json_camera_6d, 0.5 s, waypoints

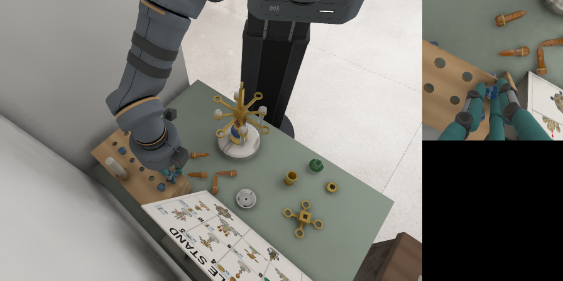R -104 91 645, 7 50 86, 86 -46 20, 21. Base. Camera 706, -7 -50 -86
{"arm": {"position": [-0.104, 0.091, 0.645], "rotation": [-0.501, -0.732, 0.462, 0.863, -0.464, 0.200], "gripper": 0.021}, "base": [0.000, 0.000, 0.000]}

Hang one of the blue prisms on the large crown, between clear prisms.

{"arm": {"position": [-0.089, 0.010, 0.498], "rotation": [-0.501, -0.732, 0.462, 0.863, -0.464, 0.200], "gripper": 0.016}, "base": [0.000, 0.000, 0.000]}
